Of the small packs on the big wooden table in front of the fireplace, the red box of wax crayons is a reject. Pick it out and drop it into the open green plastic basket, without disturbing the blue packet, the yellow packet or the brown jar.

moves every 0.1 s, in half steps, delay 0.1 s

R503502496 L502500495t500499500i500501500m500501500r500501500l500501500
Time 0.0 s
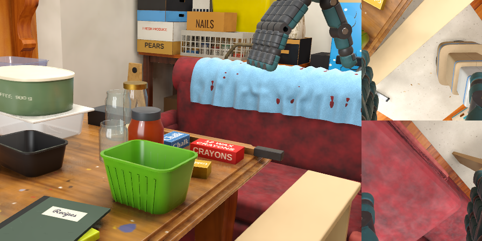C514 R715542561500600500402500479157t500404681i543593684m514593684r486593684l457593684e743505486 L563515458500600500598500521157t500597680i543407683m514407683r486407683l457407683e542473381

L496508509503496501500t500494500i500506500m500506500r500506500l500506500
L486518530506492504500t500488500i500512500m500512500r500512500l500512500
L478528549510486506500t500488500i500512500m500512500r500512500l500512500
L473532561515478508500t500490500i500511500m500511500r500511500l500511500
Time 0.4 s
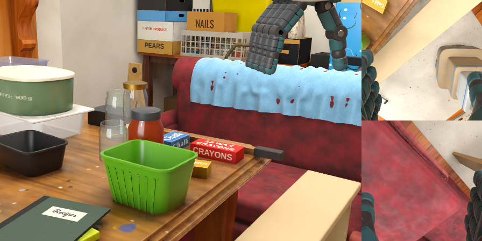C514 R715542560500600500402500479157t500404681i543593684m514593684r486593684l457593684e743505486 L560518463499600502597500525148t500589681i543415684m514415684r486415684l457415684e542478384

L473536565518474509500t500490499i500511500m500511500r500511500l500511500
L472536568519472511500t500490500i500511500m500511500r500511500l500511500
R503500496 L469538572518470509500t500490500i500511500m500511500r500511500l500511500
L467540575517470507500t500490500i500511500m500511500r500511500l500511500
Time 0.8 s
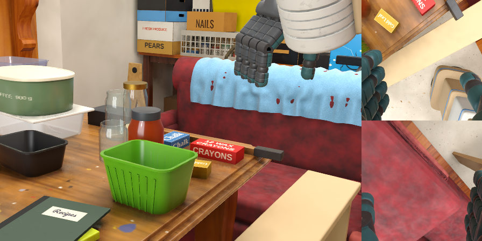C514 R715542560500600500402500479157t500404681i543593684m514593684r486593684l457593684e742505486 L553527480491599514589501546121t500576681i543430684m514430684r486430684l457430684e549497396

L466542578516470505500t500490500i500511500m500511500r500511500l500511500
L465542581513468504500t500490500i500511500m500511500r500511500l500511500
L466540583508468503500t500490500i500511500m500511500r500511500l500511500
L464540583505468502500t500490500i500511500m500511500r500511500l500511500
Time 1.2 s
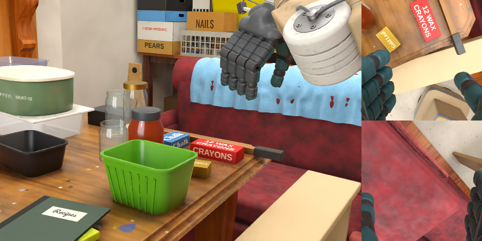C514 R715542560500600500402500479157t500404681i543593684m514593684r486593684l457593684e742505486 L544536498487597519576498565098t500566681i543443684m514443684r486443684l457443684e558508410

L464540583502466499500t500490500i500510500m500510500r500510500l500510500
L464542583499466498500t500490500i500505500m500505500r500505500l500505500
L467538580497470499500t500490500i500503500m500503500r500503500l500503500
L470532569496474500500t500498499i500502499m500502499r500502499l500502499
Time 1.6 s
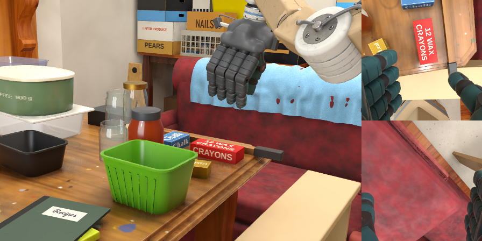C514 R715542561500600500402500479157t500404681i543593684m514593684r486593684l457593684e742505486 L536545516486598513559498581079t500556681i543451684m514451684r486451684l457451684e568506431

L473528561496478500500i500501500m500501500r500501500l500501500
L479524551t500496500i500501500m500501500r500501500l500501500
L485516537500496504500t500491499i500503500m500503500r500503500l500503500
L494506514t500499500i500501500m500501500r500501500l500501500
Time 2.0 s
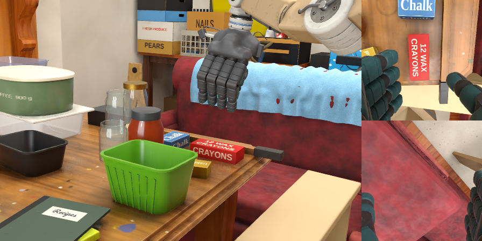C514 R715542561500600500402500479157t500404681i543593684m514593684r486593684l457593684e743505486 L532550526487599508551500586076t500554681i543453684m514453684r486453684l457453684e574498443

L500500500t500498500
Lt500499500i500499500m500499500r500499500l500499500
Lt500499500
R504504498 L503502496
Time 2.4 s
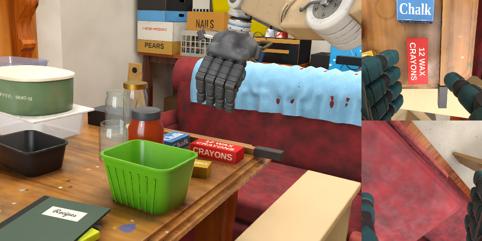C514 R715542560500600500402500479157t500404681i543593684m514593684r486593684l457593684e743505486 L531551527485598508551500586072t500551680i543453684m514453684r486453684l457453684e576496446

R504516498e495500507 L503514496e508496516
R504534498e495518507 L503532496e506514517
R503550496e495532507 L504546495e506528517
R501550497e495534507 L504548495e507530514
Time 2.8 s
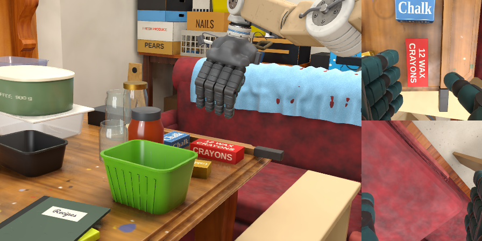C514 R715549561500600500402500479157t500404681i543593684m514593684r486593684l457593684e743511486 L531557528485598508551500586072t500551680i543453684m514453684r486453684l457453684e576502446

R503544496e495530507 L504542495e505528515
R503538496e494526510 L503536496e505524515
R504530498e495524512 L503526496e504522516
R502514499e496510513 Le503512514
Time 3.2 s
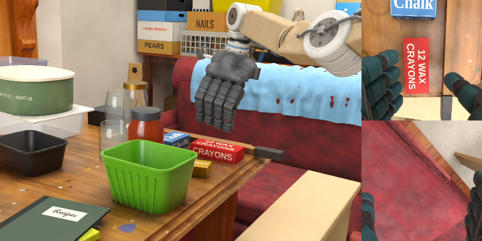C514 R715557561500600500402500479157t500404681i543593684m514593684r486593684l457593684e743520486 L531566528485598508551500586072t500551680i543453684m514453684r486453684l457453684e575511446

hold
hold
hold
hold
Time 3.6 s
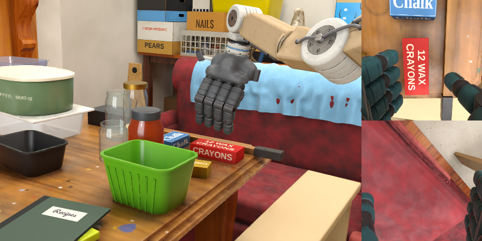C514 R715557561500600500402500479157t500404681i543593684m514593684r486593684l457593684e743521487 L531565528485598509551500586072t500551680i543453684m514453684r486453684l457453684e575512446

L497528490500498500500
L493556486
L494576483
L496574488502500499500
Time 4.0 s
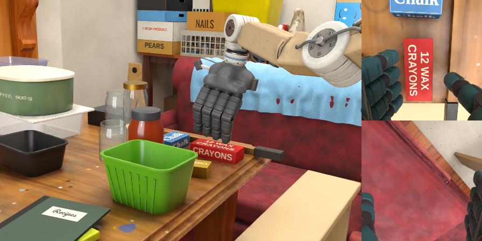C514 R715557561500600500402500479157t500404681i543593684m514593684r486593684l457593684e743521487 L529575526485599508550500587072t500551680i543453684m514453684r486453684l457453684e576515445

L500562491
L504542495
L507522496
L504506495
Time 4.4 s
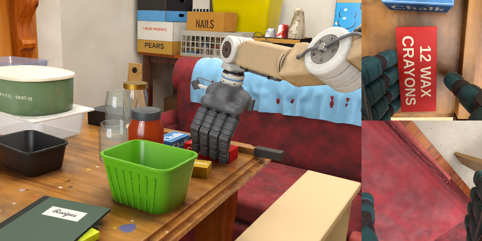C514 R715557561500600500402500479157t500404681i543593684m514593684r486593684l457593684e743521487 L529585525486599509550500587073t500551680i543453684m514453684r486453684l457453684e577516445

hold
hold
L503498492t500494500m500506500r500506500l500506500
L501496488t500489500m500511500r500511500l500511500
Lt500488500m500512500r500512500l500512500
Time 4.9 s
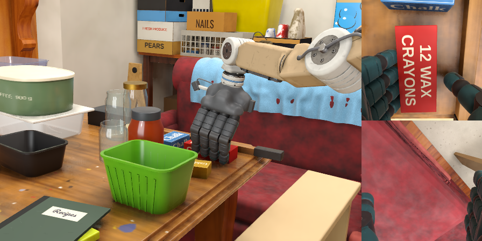C514 R715557561500600500402500479157t500404681i543593684m514593684r486593684l457593684e743521487 L529585525485599509550500587072t500551680i543453684m514453684r486453684l457453684e577517445

L502492495t500499500i500499500m500499500r500499500l500499500
L503472496t500496499i500500499m500500499r500500499l500500499
L504446494t500490497i500502499m500502499r500502499l500502499
L503426483t500479495i500512498m500512498r500512498l500512498
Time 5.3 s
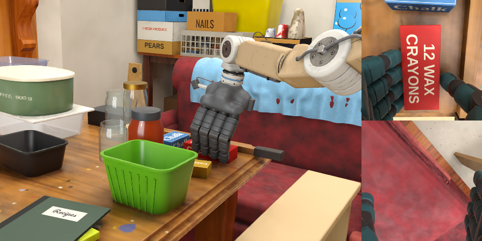C514 R715557561500600500402500479157t500404681i543593684m514593684r486593684l457593684e743521487 L528581524485598509550500587060t500543680i543458683m514458683r486458683l457458683e575517443

L504416469
L501426441t500502502i500502501m500502501r500502501l500502501
L503446413i500499501m500499501r500499501l500499501
L504466397
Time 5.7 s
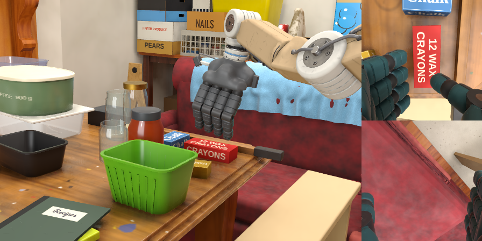C514 R715557561500600500402500479157t500404681i543593684m514593684r486593684l457593684e743521487 L528565516484598509550500587038t500530678i543466683m514466683r486466683l457466683e567520431

L502474394496502497500
L497478394496502497500
L491478395
L480478395499502498500
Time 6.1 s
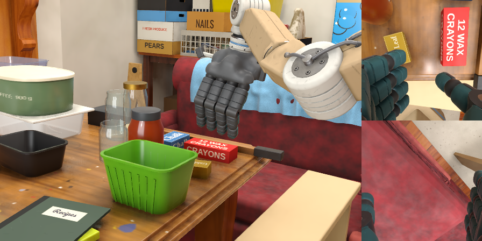C514 R715557561500600500402500479157t500404681i543593684m514593684r486593684l457593684e743521487 L528559494484598509551500586046t500537680i543465683m514465683r486465683l457465683e555520408

L468476397
L454474405498502496500
L442474413
L431474423
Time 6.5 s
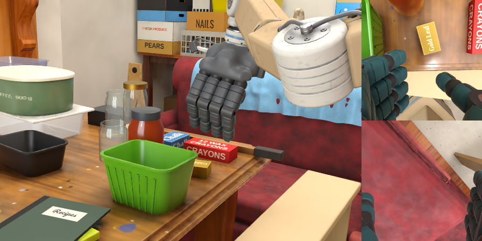C514 R715557561500600500402500479157t500404681i543593684m514593684r486593684l457593684e743521487 L522554476485598510552500586047t500538681i543465683m514465683r486465683l457465683e547509390

L425476428499502498500
L419478434
L418482436
L424494442
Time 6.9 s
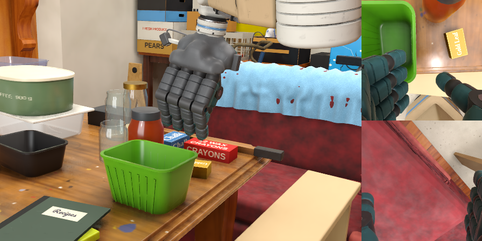C514 R715557561500600500402500479157t500404681i543593684m514593684r486593684l457593684e743521487 L504549460486599509553499585047t500538681i543465683m514465683r486465683l457465683e542487374

L432512450
L454530463499502503500
L480540479
L497528490
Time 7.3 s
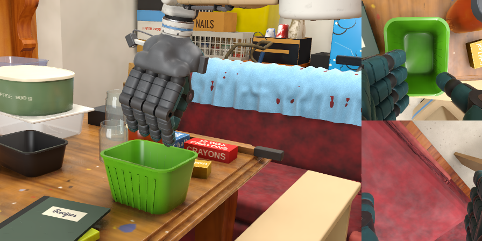C514 R715557561500600500402500479157t500404681i543593684m514593684r486593684l457593684e743521487 L491551451486599509554499584047t500538681i543465683m514465683r486465683l457465683e542486372

hold
hold
hold
L513484520t500503499i500497500m500497500r500497500l500497500
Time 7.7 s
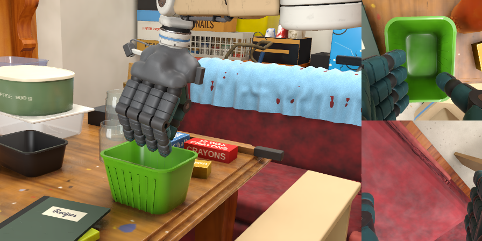C514 R715557561500600500402500479157t500404681i543593684m514593684r486593684l457593684e743521487 L490555451486599509554500584047t500538681i543465683m514465683r486465683l457465683e542488372

L525468548500498500500t500509499i500492500m500492500r500492500l500492500
L537458573t500514500i500487500m500487500r500487500l500487500
L544456586i500488500m500488500r500488500l500488500
L545458594501498502500
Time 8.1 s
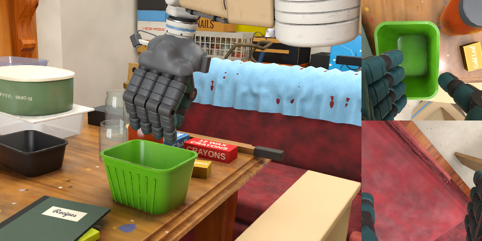C514 R715557561500600500402500479157t500404681i543593684m514593684r486593684l457593684e743521487 L494549460486599509553500585059t500543680i543458683m514458683r486458683l457458683e542493380

L545462594t500505500
L548472594501498502500
L550480598
L551496600501498502500
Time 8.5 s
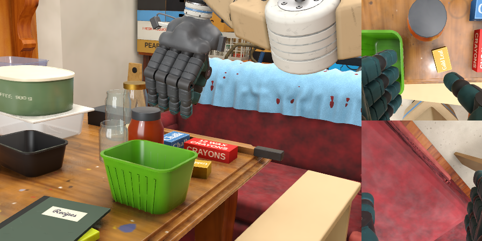C514 R715557561500600500402500479157t500404681i543593684m514593684r486593684l457593684e743521487 L505541483485599509552500586075t500551680i543451683m514451683r486451683l457451683e548504408

L548508599
L545528594
L543544588504498503500
L542560582
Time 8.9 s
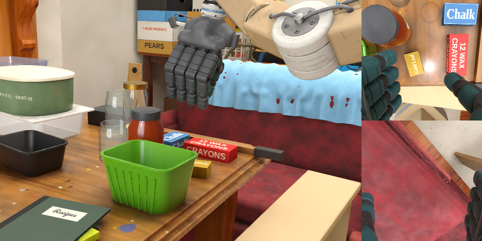C514 R715557561500600500402500479157t500404681i543593684m514593684r486593684l457593684e743521487 L514545504485599508551500586075t500552680i543451683m514451683r486451683l457451683e559508429

L540568578
L536572571501498502500
L532572562
L524564544
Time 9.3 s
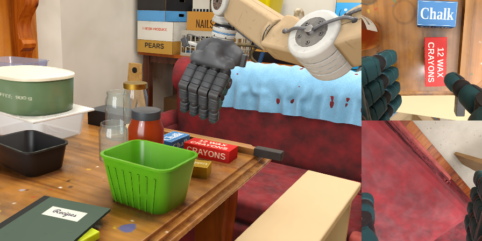C514 R715557561500600500402500479157t500404681i543593684m514593684r486593684l457593684e743521487 L521557519485599508550500587075t500552680i543451683m514451683r486451683l457451683e568509440

L516554523
L507532505
L503512496504498503500
L502502495
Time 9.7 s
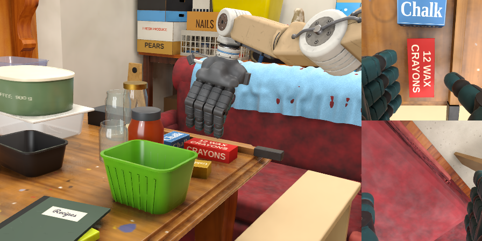C514 R715557561500600500402500479157t500404681i543593684m514593684r486593684l457593684e743521487 L524568527484598508550500587075t500552680i543451683m514451683r486451683l457451683e574509446

hold
L503504496
L503524496
L504544495
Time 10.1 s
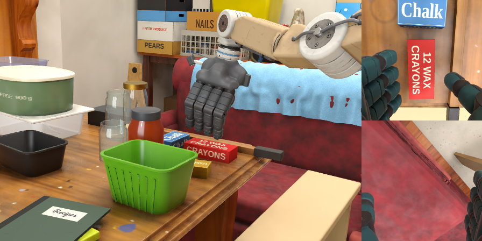C514 R715557561500600500402500479157t500404681i543593684m514593684r486593684l457593684e743521487 L524569527484598509549500587075t500552680i543451683m514451683r486451683l457451683e574509446

L504558495
L504558495
L504548495
L506534495
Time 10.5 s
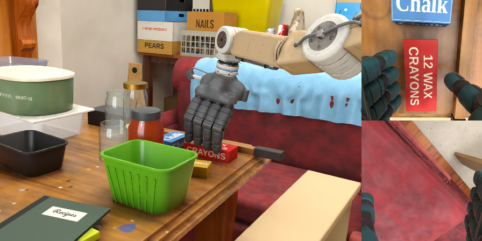C514 R715557561500600500402500479157t500404681i543593684m514593684r486593684l457593684e743521487 L524581527484598509549500587075t500552680i543451683m514451683r486451683l457451683e577510449

L505516493
hold
hold
L506496490
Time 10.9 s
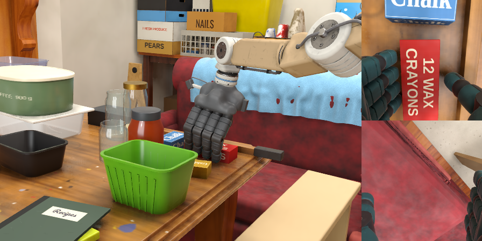C514 R715557561500600500402500479157t500404681i543593684m514593684r486593684l457593684e743521487 L524585527484598509549500587075t500552680i543451683m514451683r486451683l457451683e578509450

hold
hold
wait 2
Lt500494500i500506500m500506500r500506500l500506500
Lt500489500i500511500m500511500r500511500l500511500
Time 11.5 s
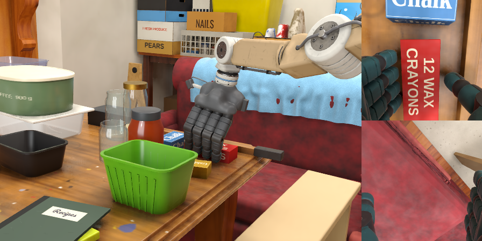C514 R715557561500600500402500479157t500404681i543593684m514593684r486593684l457593684e743521487 L524585527484598509549500587075t500552680i543451683m514451683r486451683l457451683e577510449

Lt500488500i500512500m500512500r500512500l500512500
Lt500499500i500500501m500500501r500500501l500500501
Lt500493499i500502500m500502500r500502500l500502500
Lt500486497i500505499m500505499r500505499l500505499
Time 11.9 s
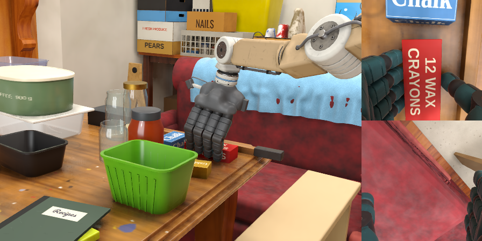C514 R715557561500600500402500479157t500404681i543593684m514593684r486593684l457593684e743521487 L524585527484598509549500587060t500544680i543459684m514459684r486459684l457459684e577510449

Lt500477494i500510498m500510498r500510498l500510498
Lt500478494i500510498m500510498r500510498l500510498
Lt500479495i500511498m500511498r500511498l500511498
hold
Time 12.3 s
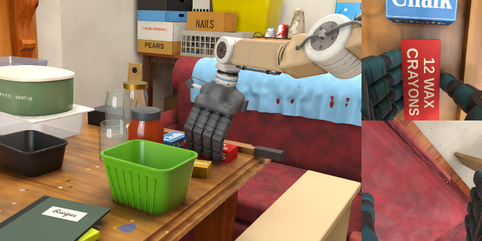C514 R715557561500600500402500479157t500404681i543593684m514593684r486593684l457593684e743521487 L524585527484598509549500587054t500540679i543460683m514460683r486460683l457460683e577510449

hold
Li500511498m500511498r500511498l500511498
L507494492
L507472492
L506446490
L505420488
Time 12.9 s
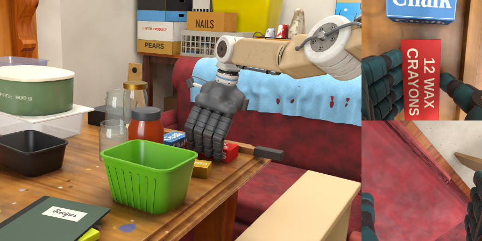C514 R715557561500600500402500479157t500404681i543593684m514593684r486593684l457593684e743521487 L524581527484598509549500587053t500540679i543461683m514461683r486461683l457461683e576512447

L506410477
L503414453
L503430427
L502456407499502498500
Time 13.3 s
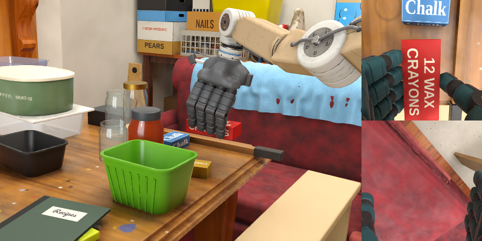C514 R715557561500600500402500479157t500404681i543593684m514593684r486593684l457593684e743521487 L525565522483598510549500587053t500540679i543461683m514461683r486461683l457461683e571514440

L504474397
L501484392
L495486393
L487488395498502496500
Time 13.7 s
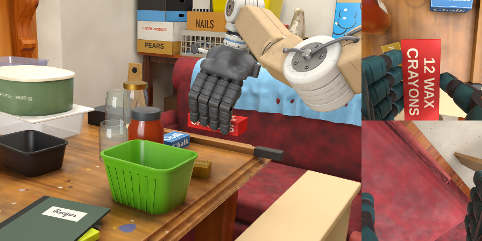C514 R715557561500600500402500479157t500404681i543593684m514593684r486593684l457593684e743521487 L525558499483598510550500587053t500540679i543461683m514461683r486461683l457461683e556520413

L475488398
L461486401
L448486407499502498500
L435486416
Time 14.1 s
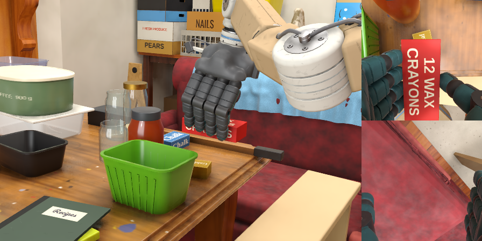C514 R715557561500600500402500479157t500404681i543593684m514593684r486593684l457593684e743521487 L519555479484598510551500586053t500540679i543461683m514461683r486461683l457461683e546509390

L426486425
L421486433
L418486436498502501500
L423490441
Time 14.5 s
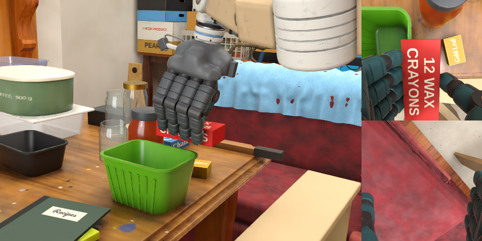C514 R715557561500600500402500479157t500404681i543593684m514593684r486593684l457593684e743521487 L502552464484598510552499585053t500540679i543461683m514461683r486461683l457461683e542494378

L430498446
L447510457
L465518471
L485514483
